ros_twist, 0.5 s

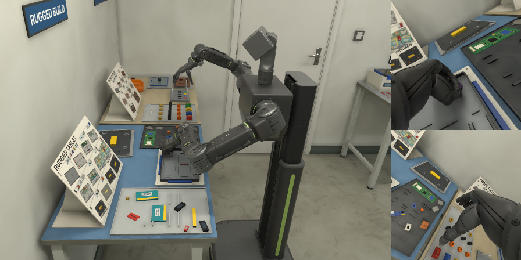R 394 -410 292, 0 0 -100, 100 0 0, 81, tips 13 -10 103, 18 89 104, 3 89 105, -11 90 102, -24 88 86. L 477 -106 20, 0 -31 -95, -100 0 0, 0, tips 15 -34 90, 16 -42 91, 6 -37 57, -9 -34 51, -18 -33 47. Base. Camera 434 1302 875, -6 -89 -46, -100 5 3

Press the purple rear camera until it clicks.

right_twist: {linear: {x: 0.000, y: 0.000, z: 0.000}, angular: {x: 0.00, y: 0.00, z: 0.00}}
right_gripper: {position: 0.081}
right_thumb: {thumb_x: 0.000, thumb_y: 0.000, thumb_z: 0.000}
right_index: {index_x: 0.000, index_y: 0.000, index_z: 0.000}
right_middle: {middle_x: 0.000, middle_y: 0.000, middle_z: 0.000}
right_ring: {ring_x: 0.000, ring_y: 0.000, ring_z: 0.000}
right_little: {little_x: 0.000, little_y: 0.000, little_z: 0.000}
left_twist: {linear: {x: 0.002, y: 0.010, z: 0.033}, angular: {x: 0.00, y: 0.00, z: 0.00}}
left_gripper: {position: 0.003}
left_thumb: {thumb_x: -0.002, thumb_y: 0.031, thumb_z: 0.009}
left_index: {index_x: -0.006, index_y: -0.036, index_z: 0.011}
left_middle: {middle_x: 0.000, middle_y: 0.000, middle_z: 0.009}
left_ring: {ring_x: 0.000, ring_y: 0.001, ring_z: 0.008}
left_little: {little_x: -0.001, little_y: 0.000, little_z: 0.006}
cmd_vel: {linear: {x: 0.000, y: 0.000}, angular: {z: 0.000}}
